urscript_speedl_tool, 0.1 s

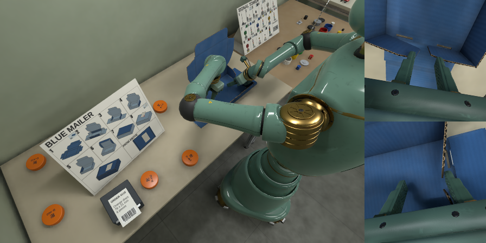R 299 835 831, -39 82 42, 73 0 69, 66. L 144 791 680, 0 100 0, 69 0 -72, 35. Base. Camera 868, 0 83 55, 100 -1 0

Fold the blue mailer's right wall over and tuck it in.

speedl(in_tool([0.000, 0.000, 0.000, 0.00, 0.00, 0.00]), a=5) # right
rq_move(102) # right
speedl(in_tool([0.010, -0.005, 0.002, 0.00, 0.00, 0.00]), a=5) # left
rq_move(171) # left
set_base([0.000, 0.000, 0.00])
